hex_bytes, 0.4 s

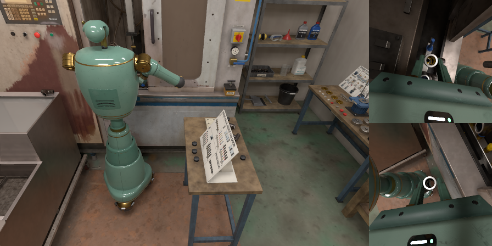R -377 932 1711, -53 84 10, 18 0 98, 32. L -446 892 1975, 54 84 4, 7 1 -100, 31. Base. Camera 1991, 2 61 80, 100 -3 0

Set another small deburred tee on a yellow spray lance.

800800800800800800FF97B77FF86D800800800FF6800800800
